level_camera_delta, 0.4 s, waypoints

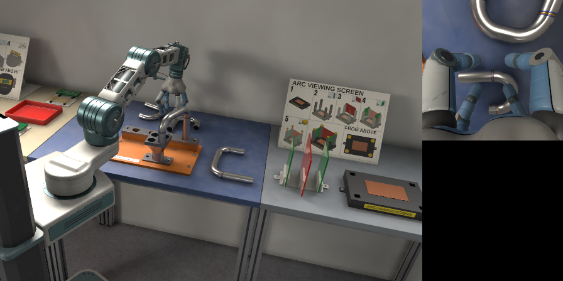R -114 769 1569, -9 99 -6, 88 11 46, 61, tips 0 -40 158, 40 0 157, 0 40 158, -40 0 158. Base. Camera 1695, 5 50 86, 100 -9 0

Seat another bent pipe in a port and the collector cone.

R509505492500502500499i500500500r500500500
